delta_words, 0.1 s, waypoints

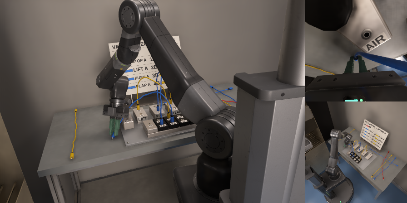R -212 498 869, -17 91 -39, 92 0 -40, 13. Base. Camera 523, -3 38 92, 100 7 0

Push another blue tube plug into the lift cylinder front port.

R left 1 up 17 away 1 tipaway 0 close 13 B500501500
